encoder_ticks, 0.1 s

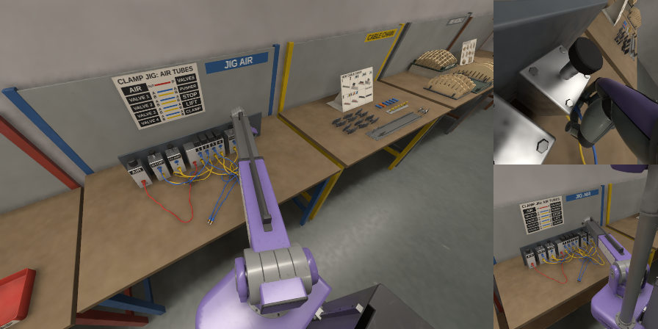R joints 33 86 302 -25 -81 67, 693 -488 89, -6 22 -97, -16 -96 -21, 0, tips 19 36 104, 19 58 104, 7 32 70, -8 29 64, -17 31 56. Torso joints 708. Base. Camera 17 117 838, 51 -45 -73, -66 -75 0
2420,3032,302,1763,1125,2815,0,19,36,104,19,58,104,7,32,70,-8,29,64,-17,31,56,708,0,0,2048

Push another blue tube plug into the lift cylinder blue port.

2420,3032,302,1763,1125,2814,0,22,53,93,23,43,93,7,32,70,-8,29,63,-16,31,57,708,0,0,2048
